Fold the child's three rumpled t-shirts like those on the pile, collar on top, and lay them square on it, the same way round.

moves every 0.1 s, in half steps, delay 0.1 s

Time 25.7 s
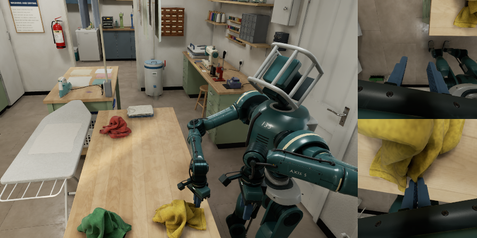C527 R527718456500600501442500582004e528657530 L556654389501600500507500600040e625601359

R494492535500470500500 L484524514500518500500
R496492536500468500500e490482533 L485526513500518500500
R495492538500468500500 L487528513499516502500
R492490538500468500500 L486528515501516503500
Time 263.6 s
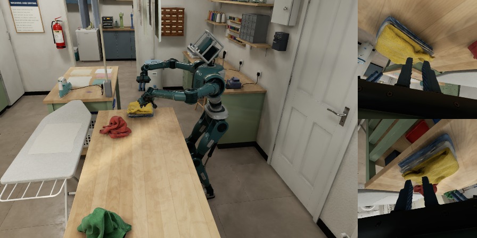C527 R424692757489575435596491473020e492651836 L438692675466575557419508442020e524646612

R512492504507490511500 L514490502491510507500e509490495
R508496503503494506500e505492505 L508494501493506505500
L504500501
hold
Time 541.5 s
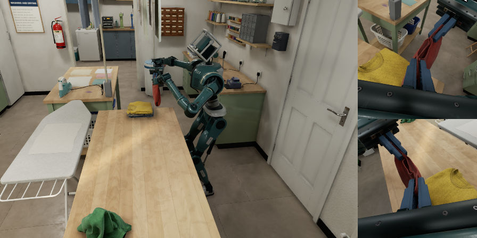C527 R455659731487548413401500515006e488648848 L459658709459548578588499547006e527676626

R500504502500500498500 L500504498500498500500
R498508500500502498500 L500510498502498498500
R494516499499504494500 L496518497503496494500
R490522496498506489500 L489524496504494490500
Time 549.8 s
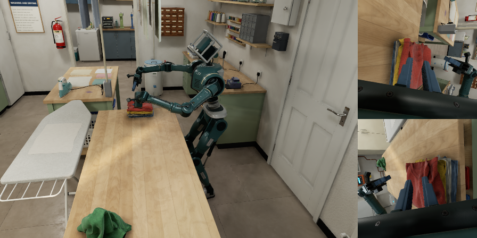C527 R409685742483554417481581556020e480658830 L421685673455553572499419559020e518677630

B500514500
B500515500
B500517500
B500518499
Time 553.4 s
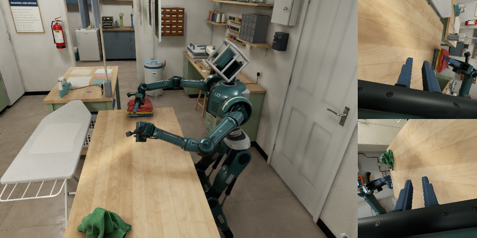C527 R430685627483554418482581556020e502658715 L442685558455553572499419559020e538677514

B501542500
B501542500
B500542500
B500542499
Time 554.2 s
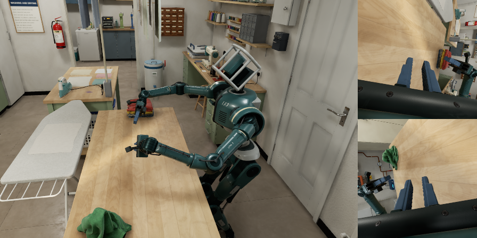C527 R436685592482554418482581556020e508658680 L448685523456553572500419559020e544677479

B501540500
B501540500
B500540499
B500539499
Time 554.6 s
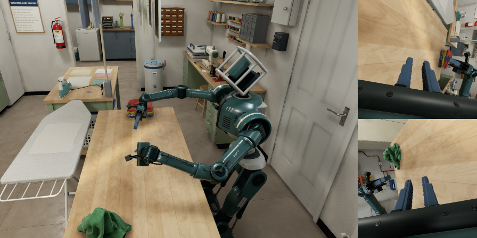C527 R439685575482554418482581556020e511658662 L450685506455553572500419559020e547677462

B500539500
B500538500
B500537500
B500536500
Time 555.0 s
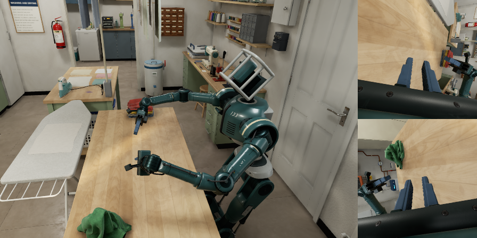C527 R442685559482554418482581556020e514658646 L453685489456553572500419559020e550677445

B500536500
B500535499
B501535499
B501534500
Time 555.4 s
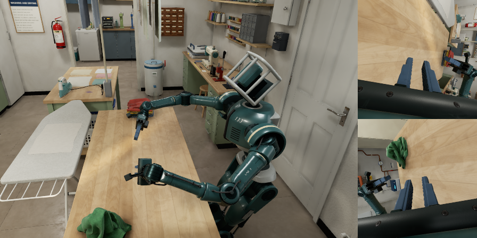C527 R445685544482554418482581556020e517658631 L456685474456553572500419559020e552677430

B500532500
B500531500
B500530500
B500530500
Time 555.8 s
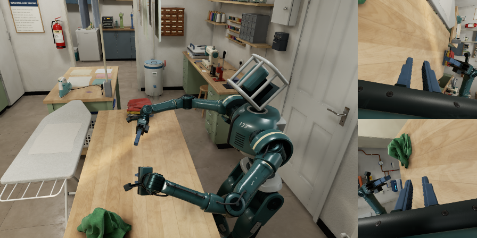C527 R447685530482554418482581556020e519658617 L458685461456553572500419559020e555677416

B500529499
B500528499
B500526500
B500525500
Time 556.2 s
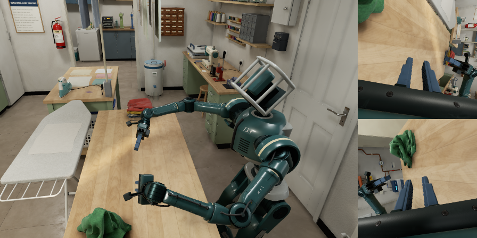C527 R450685518482554418482581557020e522658605 L460685449456553572500419559020e557677404

B500524500
B500523500
B501522500
B501521500
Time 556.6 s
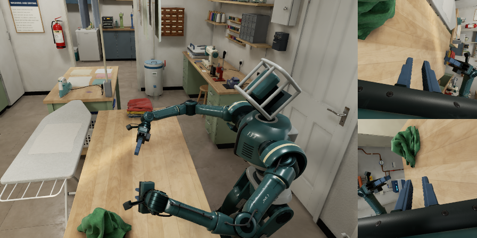C527 R451685508482554418482581557020e523658595 L462685438456553572500419559020e558677394

B500519500
B500517500
B500516500
B500515500
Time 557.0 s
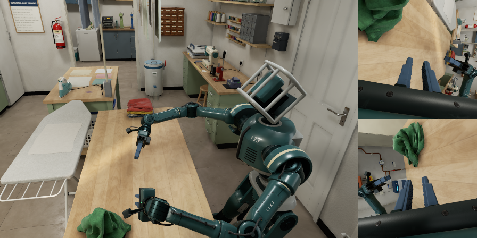C527 R453685499482554418482581557020e525658587 L463685430456553572500419559020e560677386

B500514500
B500513500
B500511499
B500510499
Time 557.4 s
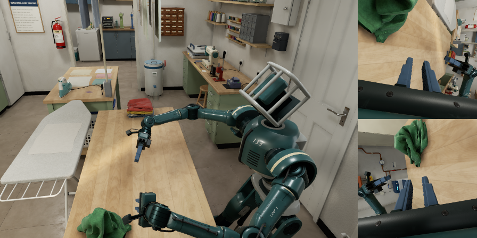C527 R454685493482554418482581557020e526658581 L464685424456553572500419559020e561677380

B500508500
B500507500
B500505500
B500504500
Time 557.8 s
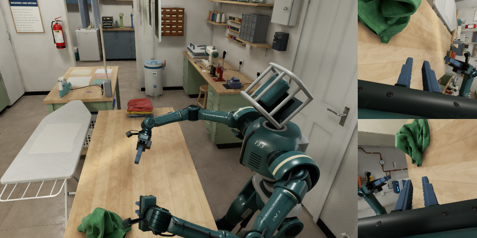C527 R454685490482554418482581557020e526658577 L465685421456553572500419559020e561677376

hold
hold
hold
L500500500498502502520
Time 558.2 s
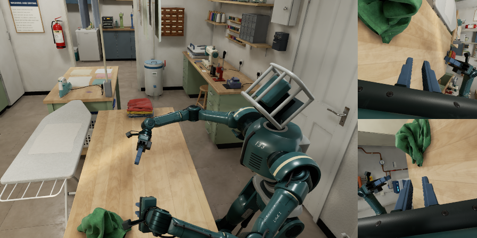C527 R454685489482554418482581557020e526658576 L465685420456553572500419559020e561677375

R500500500500500502500 L498500498495502503500
R500500500499498504500 L499502496493506505500
R502500502501498504500 L501502494489508508500
R502498502501496506500 L502504490484512514500
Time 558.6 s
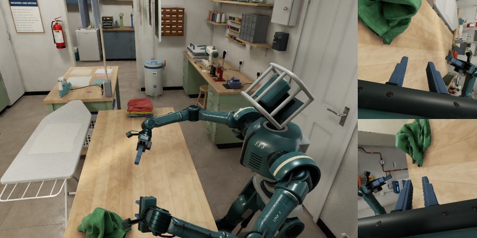C527 R454685489481553417481580556020e527658576 L465685419456554572503421562040e561676375

R501498504501496508500 L502506488481514515500
R503500507499496508500 L498508488479516517500
R503500507499496508500 L496508489479516517500
R505500507501494508500 L497510491479516517500
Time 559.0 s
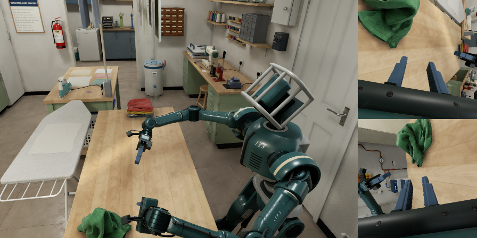C527 R455685490481553417475579556020e527658578 L465686417457559568517431570040e561675375

R505502507501494508500 L497512491479514517500
R507502509501496508500 L495512491479514517500
R508500511501496508500 L493512491477516517500
R508498511501496508500 L493514491479516515500
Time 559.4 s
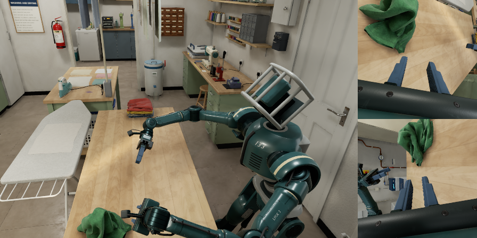C527 R456686492481552417468577555020e529660579 L464688415457564563533446577040e560674375

R510502514499496508500 L491516491479514515500
R510504516499496508500 L489518492479514517500
R511502518501494508500 L488518496479516517500
R511498518501494508500 L488518496479516517500
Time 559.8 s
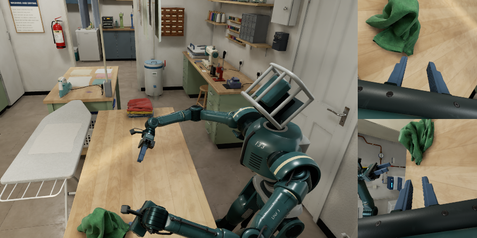C527 R458686495480550416462575554020e531661583 L462692413456569558548463580040e559674376

R513500518501496508500 L487518494479514517500
R513500518501496508500 L489520494479514517500
R515500519501496508500 L488522496477516517500
R517500519499496508500 L488524496479516515500
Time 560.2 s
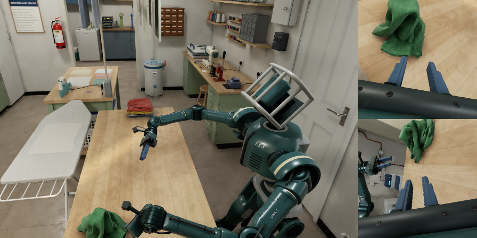C527 R460686499480549415455572553020e534661587 L460696412454572552560483578040e558674377

R517500521499494508500 L486522496479514517500
R517502521501494508500 L486524496479514517500
R519502519501496508500 L486524496479514515500
R521502523500494512500 L485524496484506510500
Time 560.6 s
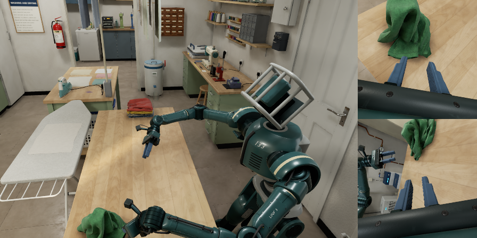C527 R464686503480548415449569551020e538662591 L457700412451574546570502572040e558675378

R526500528501492516500 L484524499491496503500
R539498536501490522500e542494539 L481530503497484493500
R552498543502490527500 L479536507502476488500
R558500545502490529500 L478540509504474486500e480496527
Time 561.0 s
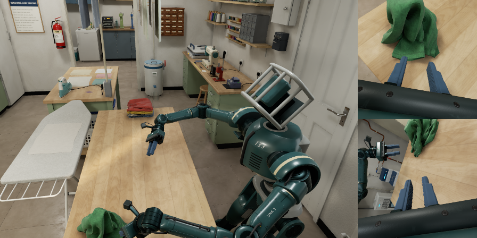C527 R470686509479546414439562548020e544662597 L453706411449576539568509572040e556676381

R558500542500490526500 L480540509502476486500
R557502537500490526500 L481540507502478488500
R556502531502490529500 L483540507501484492500
R553500524501490531500 L483536505501490496500
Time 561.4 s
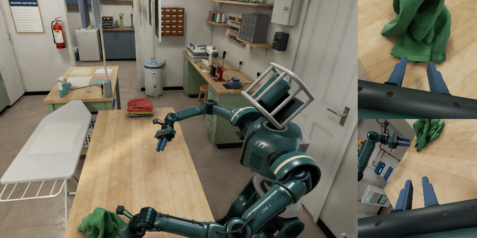C527 R482686519476541412424548544020e558660607 L449715413450581532555501583040e551675387

R548498520502492529500 L485532504
R540498516500494524500 L489528504
R531500511499494518500 L493522505
R521502505500496512500 L495516503
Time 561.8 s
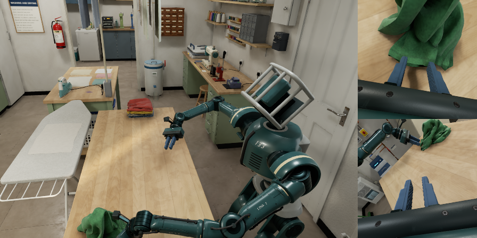C527 R492686523472537411413531540020e569656612 L446722414450581530551500586040e549676393

R512500502501498508500 L498510500
hold
R502500500 L500500500
hold
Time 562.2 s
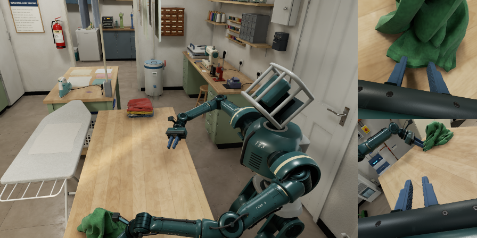C527 R495686524472535411411525538020e573654613 L445724414450581530552500586040e548677394

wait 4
R500500498
hold
hold
hold
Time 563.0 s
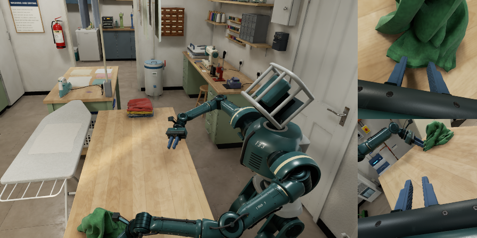C527 R495686524472535411411525538020e572654613 L445724414450581530552500586040e548677394

L500502500
L498504502
hold
L495504503
hold
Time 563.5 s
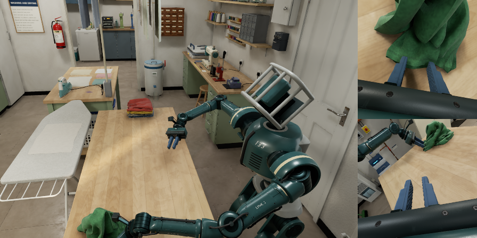C527 R495686524472535411411525538020e572654613 L445725415450581530552500586040e548677395

L498504502
L498504502
L498506502
L498506502
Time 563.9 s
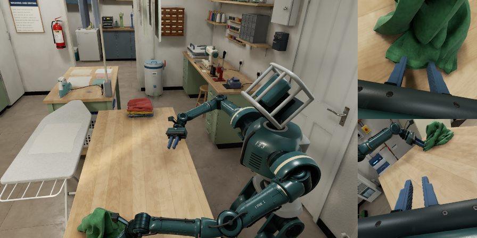C527 R495686524472535411411525538020e572654613 L444725415450581530551500586040e547677396

R500502500
hold
hold
hold
L500506500502500498490
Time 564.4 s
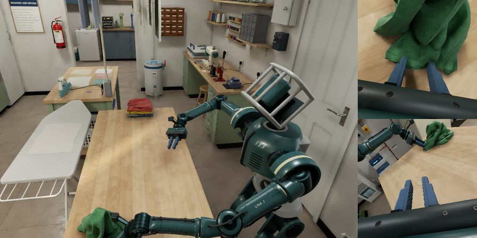C527 R495686524472535411411525538020e572654613 L444725415450581530551500586040e547677397

L500506500502500498490
L500506502500500500490
L502508502500500500490
L502508500500500498490
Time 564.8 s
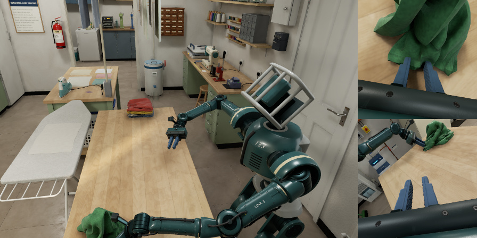C527 R495686524472535411411525538020e573654613 L444725415449581530551500586023e547677397

L502508500500502498490
L500508500500502498491
L502508500500500498495
L502510502
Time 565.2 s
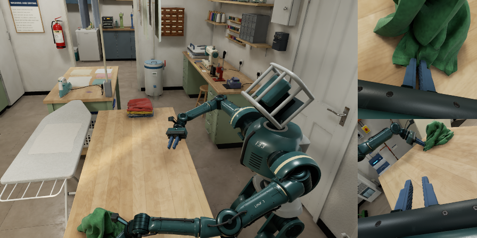C527 R495686524472535411411525538020e573654613 L444725415449581531552500585004e547676397

hold
L502508500
hold
L500510500
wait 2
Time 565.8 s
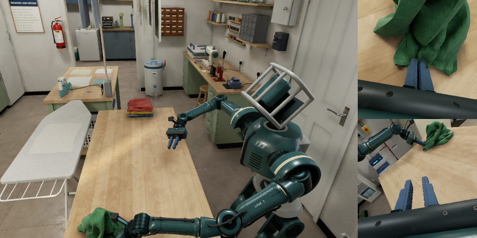C527 R495686524472535411411525538020e573654613 L444725415449581531552500586003e546676397

L502508500
hold
L502510500
hold
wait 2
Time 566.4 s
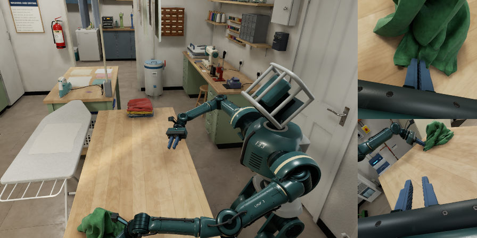C527 R495686524472535411411525538020e573654613 L444725415449581531552500586003e547676397

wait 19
L500510500
hold
hold
L502510500
hold
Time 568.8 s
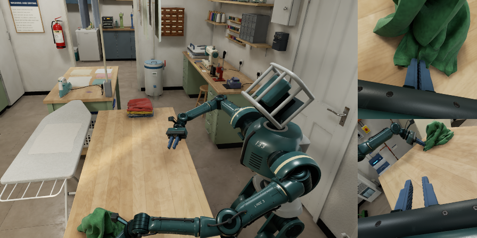C527 R495686524472535411411525538020e573654613 L444725415449581531552500586003e546676398

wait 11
L502502500
L504502501
L506496501
L508486501
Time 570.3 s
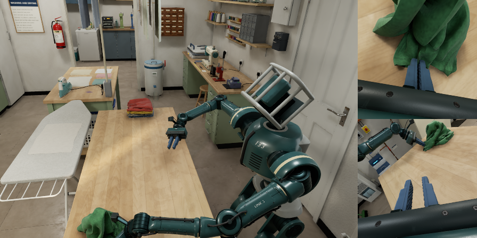C527 R495686524472535411411525538020e573654613 L444725416450581530552500586003e547677397

L506480501500500498500
L504478499
L504484499
L502490498
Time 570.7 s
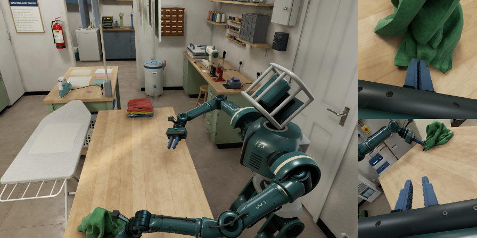C527 R495686524472535411411525538020e573654613 L445722416451581530552499586003e548676395

hold
hold
L500500502
hold
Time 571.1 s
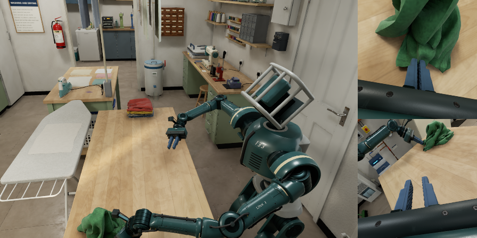C527 R495686524472535411411525538020e573654613 L445721416451581531552499586003e548676394

L500498502
L502492500
L504484503
L506472503500502502500
L507458507502504502500
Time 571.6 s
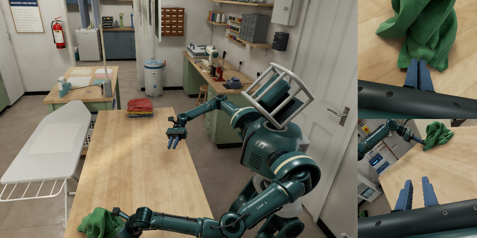C527 R495686524472535411411525538020e573654613 L446718416451581531552499586003e548676393

L511442510501504504500
L516430515503504505500
L522426516503504505500
L522424516503504505500
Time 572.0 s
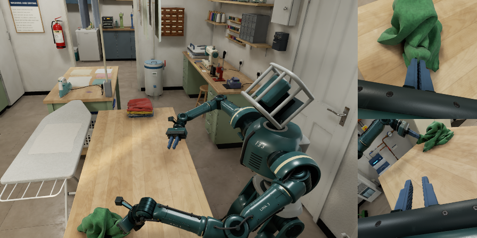C527 R495686524472535411411525538020e573654613 L449705419449579533554500584003e550674388

L522424516503504505500
L524422518503504505500e506474477
L525424522503504505500
L525422524505506507500
